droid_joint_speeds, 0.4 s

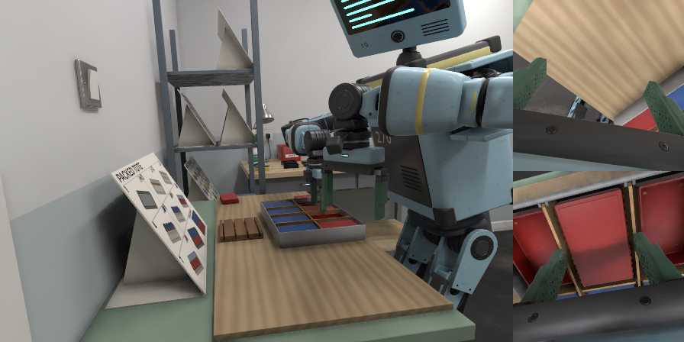R joints 89 21 -93 118 -106 89 -86, 329 -37 66, 0 0 -100, -5 100 0, 75. L joints 89 72 -73 124 -92 95 -96, 370 337 165, 0 -1 -100, 54 -84 1, 110. Torso joints 490. Base. Camera 610 909 344, -8 -98 -16, -99 9 -5

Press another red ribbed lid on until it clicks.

[0.01, 0.00, 0.01, 0.01, 0.02, 0.01, 0.00, 0.36, 0.00, 0.00, 0.00, 0.00, 0.00, 0.00, 0.00, 0.00, 0.000, 0.000, 0.000, 0.000]
